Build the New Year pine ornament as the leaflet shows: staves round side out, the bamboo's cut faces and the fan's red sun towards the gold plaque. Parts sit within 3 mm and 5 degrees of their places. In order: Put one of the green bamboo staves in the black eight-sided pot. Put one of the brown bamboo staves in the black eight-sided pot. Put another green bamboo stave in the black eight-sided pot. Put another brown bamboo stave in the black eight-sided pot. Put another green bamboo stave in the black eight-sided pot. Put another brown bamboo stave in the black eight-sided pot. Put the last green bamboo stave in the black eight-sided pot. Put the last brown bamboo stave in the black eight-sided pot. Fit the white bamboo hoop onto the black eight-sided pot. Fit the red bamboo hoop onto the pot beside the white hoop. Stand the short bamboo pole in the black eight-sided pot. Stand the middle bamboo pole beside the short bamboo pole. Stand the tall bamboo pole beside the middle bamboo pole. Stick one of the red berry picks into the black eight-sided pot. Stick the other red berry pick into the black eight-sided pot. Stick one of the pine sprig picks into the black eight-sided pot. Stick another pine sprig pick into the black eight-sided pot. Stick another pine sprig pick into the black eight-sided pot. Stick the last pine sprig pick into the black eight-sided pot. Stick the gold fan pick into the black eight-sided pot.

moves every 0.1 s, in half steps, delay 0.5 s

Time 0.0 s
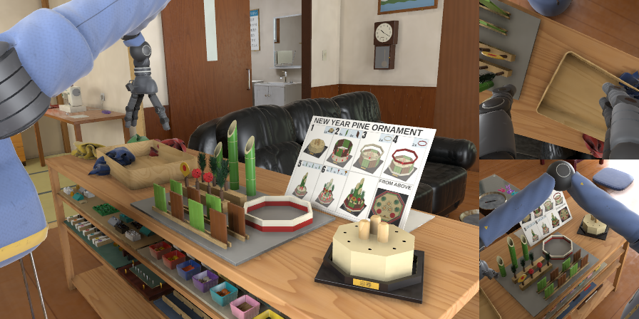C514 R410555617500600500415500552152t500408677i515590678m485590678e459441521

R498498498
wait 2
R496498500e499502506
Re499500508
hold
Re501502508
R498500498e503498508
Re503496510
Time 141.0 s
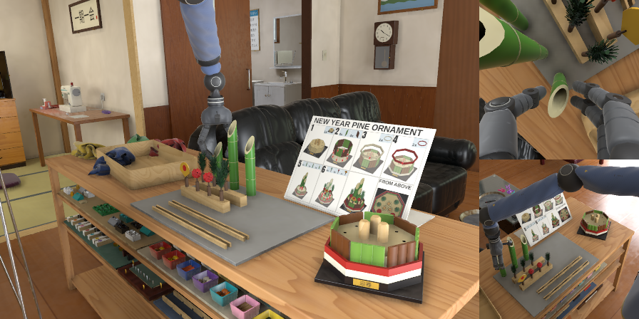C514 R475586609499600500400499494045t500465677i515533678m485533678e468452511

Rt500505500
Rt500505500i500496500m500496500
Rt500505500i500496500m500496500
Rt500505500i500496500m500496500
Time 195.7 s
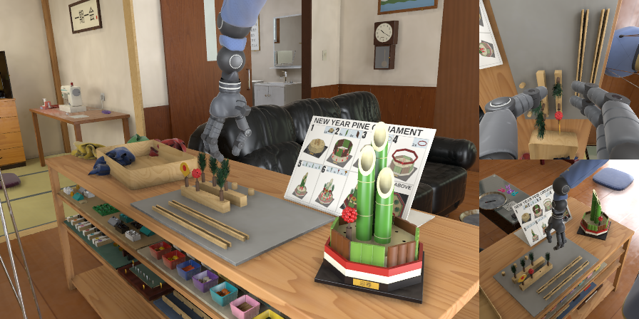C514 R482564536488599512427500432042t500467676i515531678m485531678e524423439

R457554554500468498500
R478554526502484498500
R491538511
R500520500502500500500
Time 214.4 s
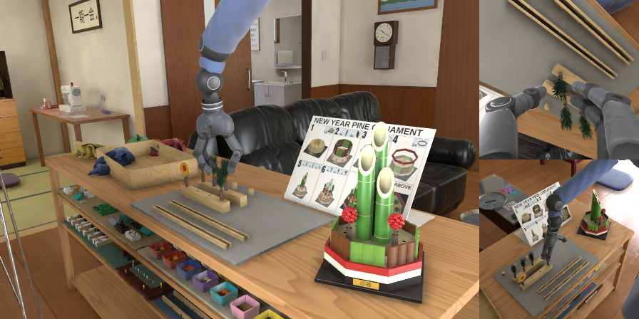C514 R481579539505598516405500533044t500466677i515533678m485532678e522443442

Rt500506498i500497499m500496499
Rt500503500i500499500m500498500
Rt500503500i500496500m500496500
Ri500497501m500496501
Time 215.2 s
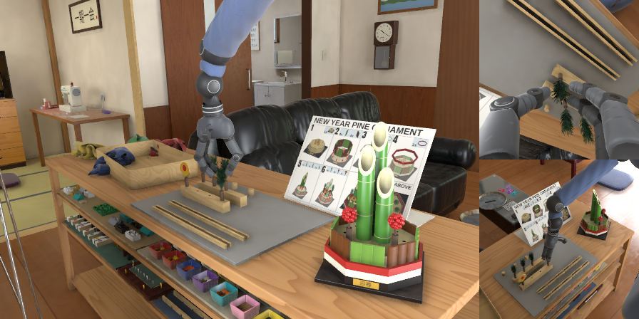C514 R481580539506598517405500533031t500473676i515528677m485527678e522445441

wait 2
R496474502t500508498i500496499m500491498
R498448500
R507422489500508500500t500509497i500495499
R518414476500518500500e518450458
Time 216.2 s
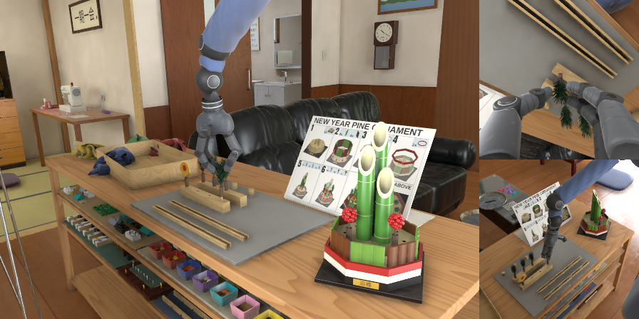C514 R481575539506598517405500533024t500477676i515522677m485524678e522442441

R582484403500568500500t500509497i500495499m500490497e513490400
R580484405498568500500
R580484405498566500500i500496499
R582482405500566500500t500508497m500491497e502494405
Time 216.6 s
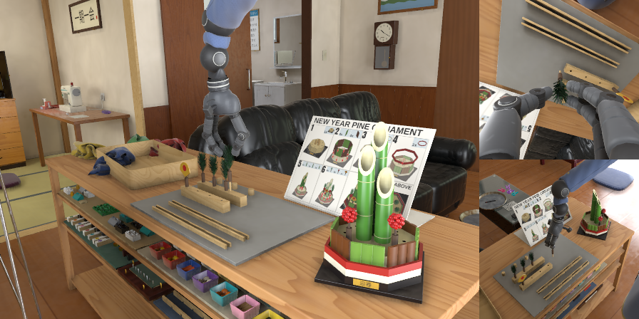C514 R492561526510598515420500560023t500477676i515522677m485524678e528433423

R582484403500566498500e500492408
R582484403498566498500e498488414
R582484405498568498500e495494420
R582482405500568498500e493490418
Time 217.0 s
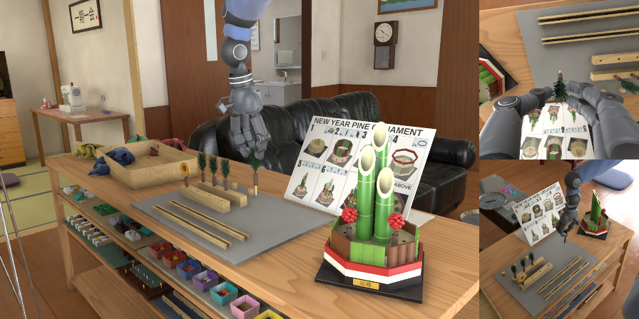C514 R508559508515598509453499588023t500477676i515522678m485524678e530431408

R580484405500566500500
R580484407498562500500
R571496419498554498500e492484455
R557508437498542498500e495480470
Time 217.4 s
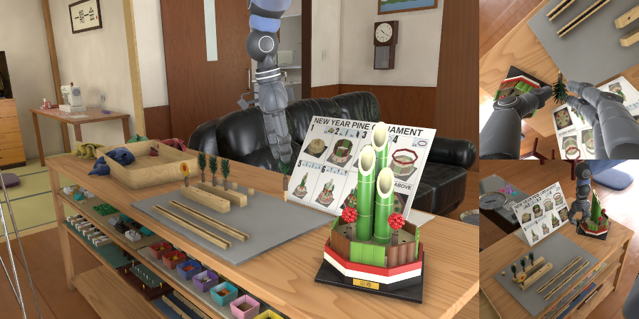C514 R526556487518598502499499600024t500477676i515522678m485524678e530430390

R537516463500524498500e497494488
R520522480500510498500t500507498i500497499m500492498e497510488
R508510495t500506498i500498499
R500506498m500493498
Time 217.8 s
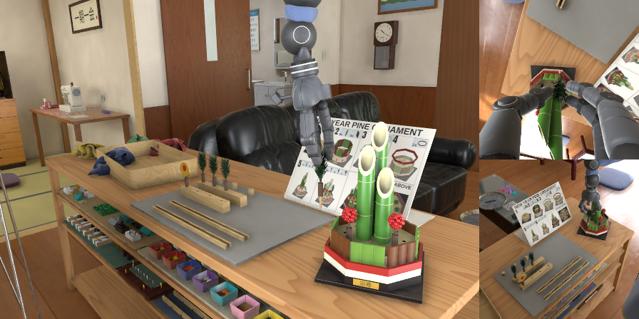C514 R546553465515599492550499586024t500477676i515522678m485524678e528427372

R496500500
hold
hold
Rm500492497
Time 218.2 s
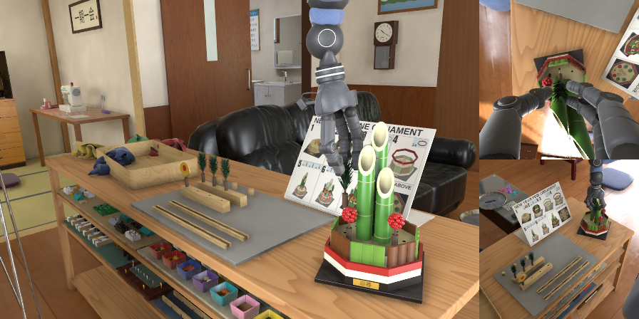C514 R554557457514598490564499577024t500477676i515522678m485524678e528426371

R496496502
hold
Rt500507498
R496496500t500508498i500497500
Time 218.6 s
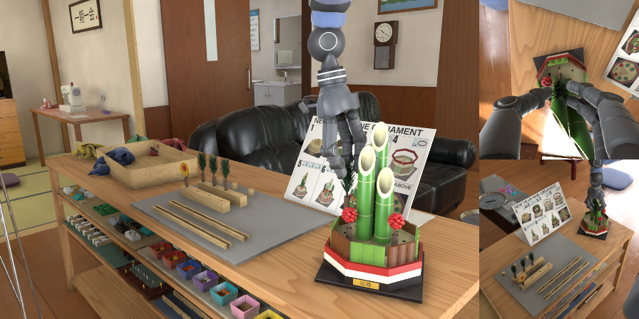C514 R554557457515598490564499577024t500477676i515523677m485524678e528426371

Rm500491498
Ri500497499
Rm500492498
Rt500506498
Ri500498500
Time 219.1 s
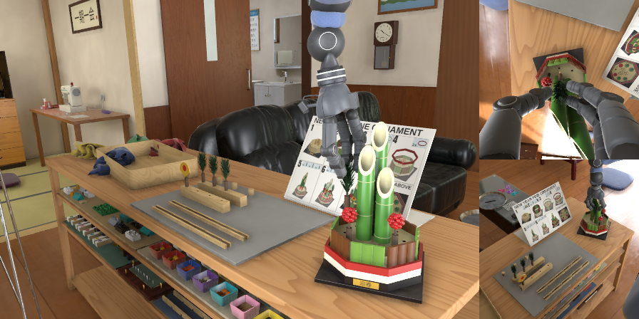C514 R554557458515598490563499577024t500477676i515522677m485524678e528426371

Rt500505498m500493498
Ri500499500
hold
hold
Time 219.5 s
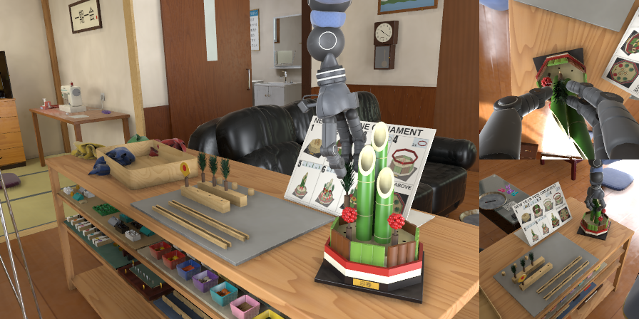C514 R554557458515598490563499577024t500477677i515522678m485524678e528426371

R494502501
R492506501i500498499
R492510501
R492508501
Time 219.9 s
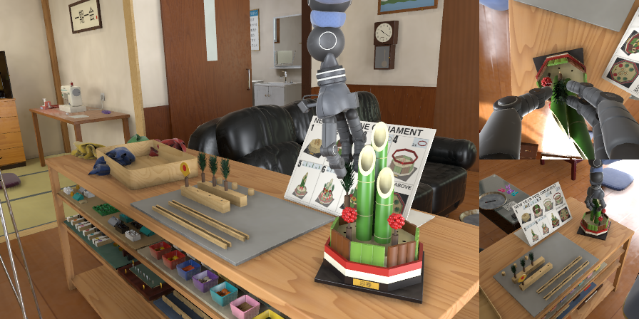C514 R554557458515598490563499577024t500476677i515523678m485524678e528426371

R492508501t500506498
R492508501m500492497
R494508501
R498508498
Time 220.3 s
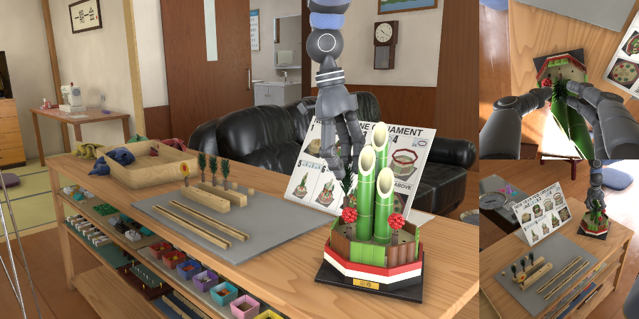C514 R553558458515598490563499577024t500476676i515523678m485524678e528426371

R500508498t500507498
R500508498i500497500
R500508498m500492498
R500510496
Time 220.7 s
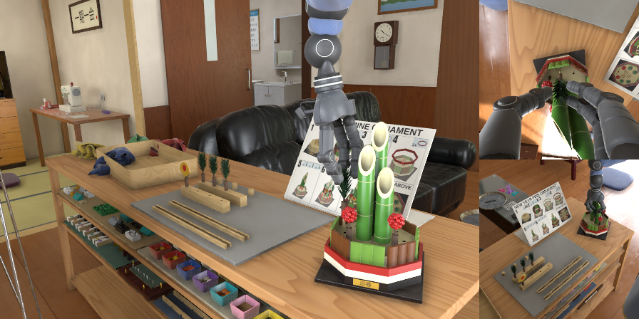C514 R552561458515598490563499577024t500476676i515523678m485524678e528428372

R500510498
R498510498
R498510498
Rt500508497i500496498m500491497
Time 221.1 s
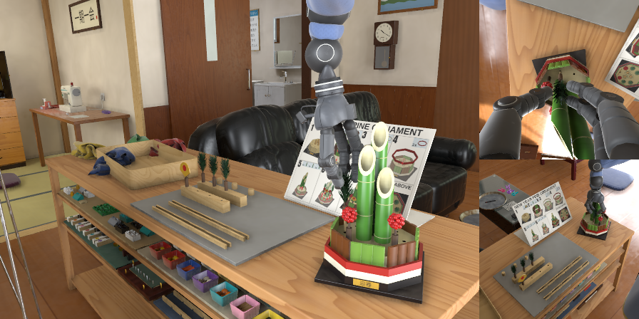C514 R553563457515598490563499577024t500477676i515522678m485524678e528429372

R498500500
Ri500497499m500493498
R496496500t500508497i500496499m500492498
R496484500t500510497i500495499m500491498
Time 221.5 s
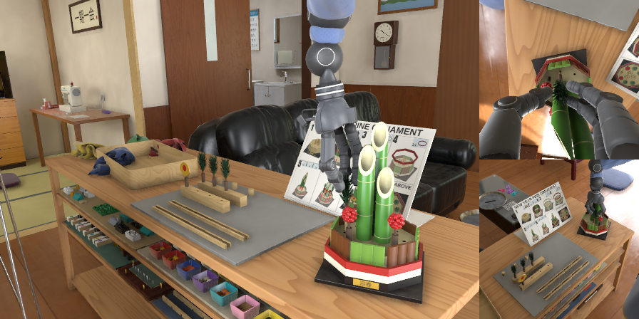C514 R553565457515598490563499577023t500477676i515522678m485523678e528430372

R498470500i500494498
R498464502m500490497
R496468500t500507498m500491498e499484492
Rt500505498i500497499m500494498
R498492500t500504499i500499500
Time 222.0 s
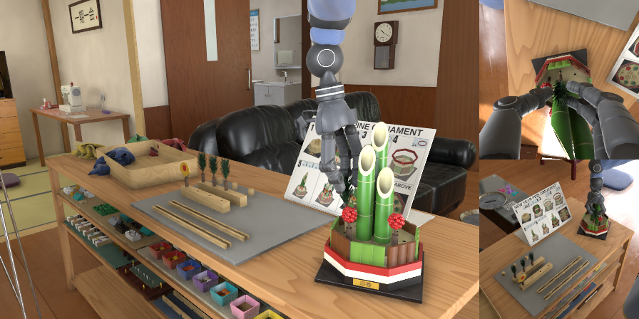C514 R553565457515598490563499577022t500477676i515522678m485523678e528430372

Rt500503499m500496498
Ri500499500
R496496500i500499500m500496499
hold
